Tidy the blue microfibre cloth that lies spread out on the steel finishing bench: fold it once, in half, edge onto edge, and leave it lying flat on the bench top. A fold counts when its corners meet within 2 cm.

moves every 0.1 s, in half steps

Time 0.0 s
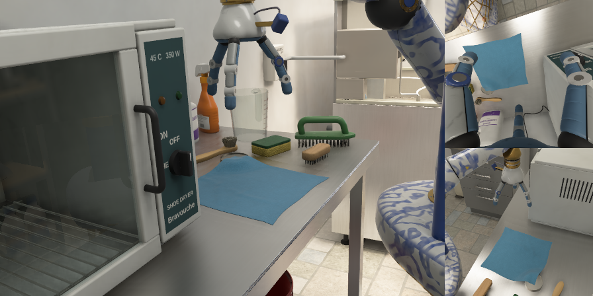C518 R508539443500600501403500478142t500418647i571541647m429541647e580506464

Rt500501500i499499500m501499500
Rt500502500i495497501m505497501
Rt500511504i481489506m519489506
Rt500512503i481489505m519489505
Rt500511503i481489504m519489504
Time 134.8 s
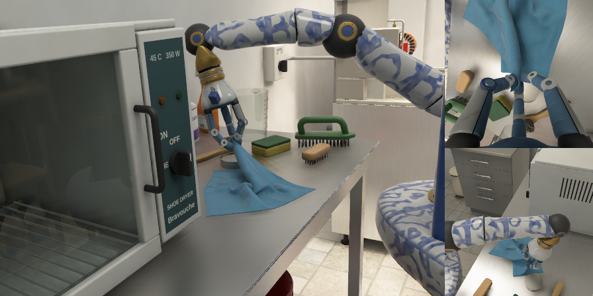C518 R503580500525596485419529551004t500493646i509506647m491506647e567522499

R490514502
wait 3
R500500500
hold
hold
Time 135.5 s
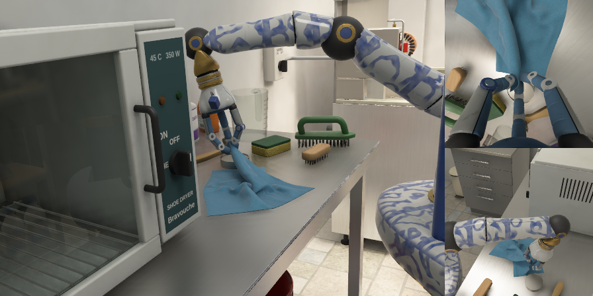C518 R501582501524596486417528548004t500493646i509506647m491506647e567523499

hold
hold
R501488494503496503500
R501478487504492507500
R498476482505490511500
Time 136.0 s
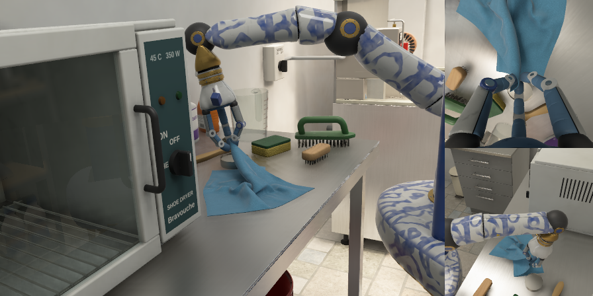C518 R501579499521597489414524546004t500493646i509506647m491506647e568521498

R492482483505488511500
R488490484504488509500
R485498489504488507500
R483510498503490505500
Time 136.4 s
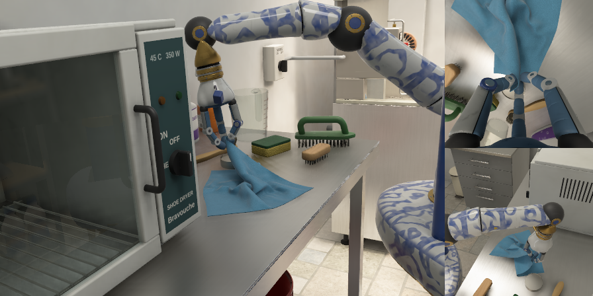C518 R498577496516599493410517539004t500493646i509506647m491506647e570518496

R483520506501492504500
R486522509
R492520508500498502500
R497512505
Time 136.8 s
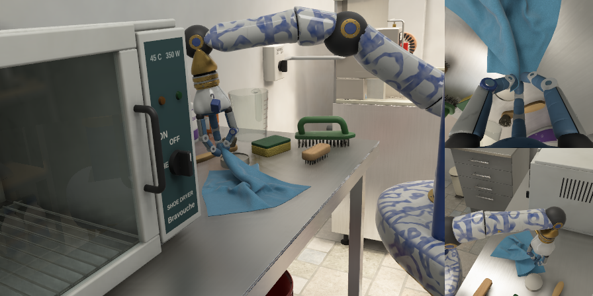C518 R495582498514599495408515535004t500493646i509506647m491506647e568521496

hold
hold
hold
hold
R495506503500498498500
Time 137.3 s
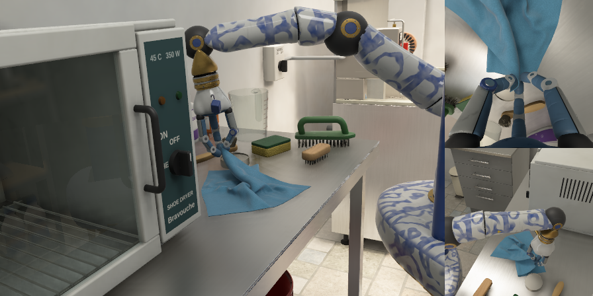C518 R495582498514599495408515535004t500493646i509506647m491506647e568520496

R487514507500496498500
R485518507500494498500
R485518507500494500500
R485522507500494500500
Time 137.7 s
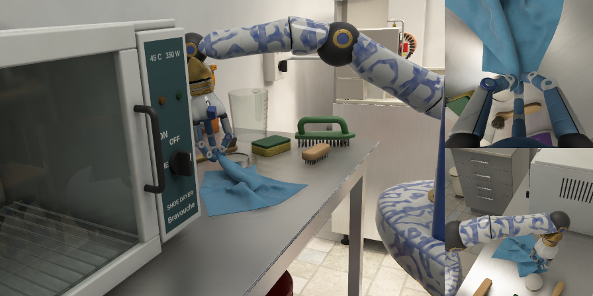C518 R492586500515599495406516531004t500493646i509506647m491506647e564526497

R486524509500494500500
R486522509500494500500
R488520509500496502500
R490520509500496502500
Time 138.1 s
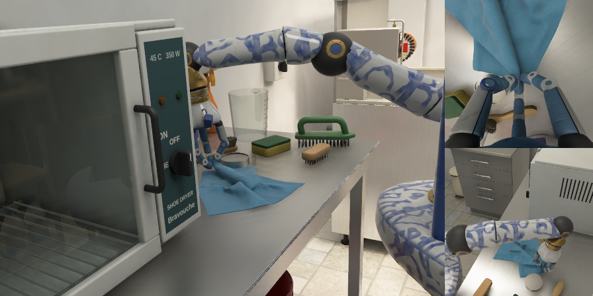C518 R489591502515599495405516528004t500493646i509506647m491506647e561531497

R492518508
hold
R498502500
hold
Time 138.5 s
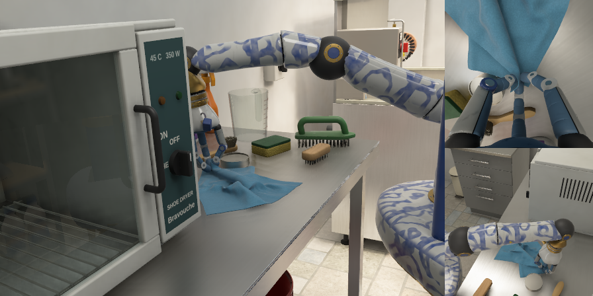C518 R488593502515599496405516527004t500493646i509506647m491506647e559533497

hold
Rt500492500i508504499m492504499
hold
Ri508504500m492504500
hold
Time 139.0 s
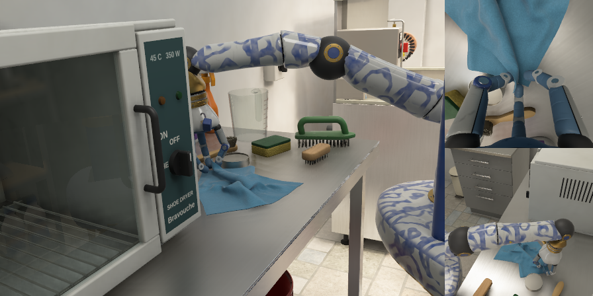C518 R488593503515599496405516527020t500485646i516510647m483509647e559533497

hold
Rm499501500
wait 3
R498494500
R498488500502498502500
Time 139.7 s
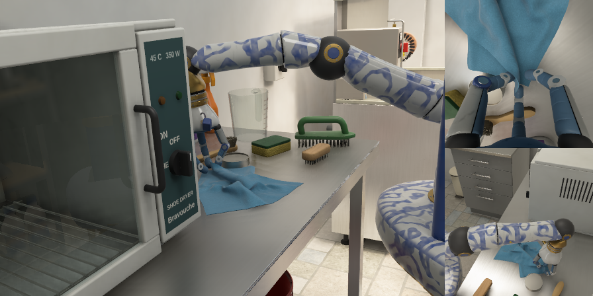C518 R488593503515599495405516527022t500485646i517510647m482511647e559533497

R500482500503498503500
R502476500502500508500
R500470500502502510500
R502466502503502512500
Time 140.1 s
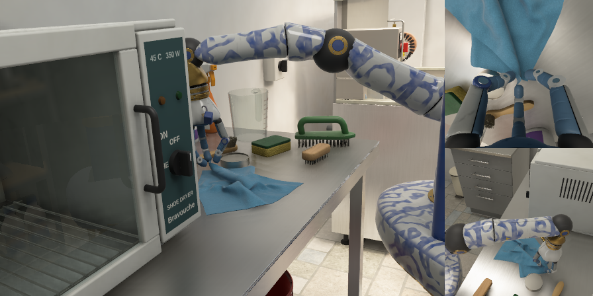C518 R488588503510599498404511527022t500485646i518510647m482511647e562528497

R506464499503502512500
R510464498502502508500
R508478498501502504500
hold
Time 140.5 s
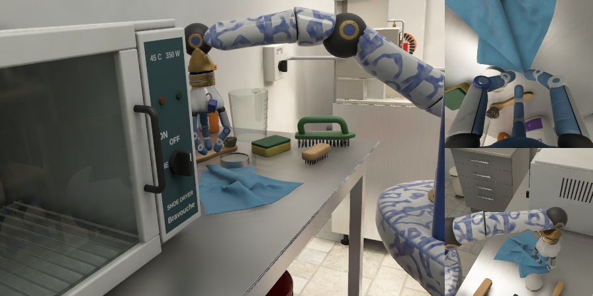C518 R489581502504600499404504529022t500485646i518510647m482511647e567521497

hold
R511494487500502502500t500496500i499499500m502499500
R525488474501504504500t500491500i504502500m497502500
R535484465501504504500t500486501i509505500m492505500
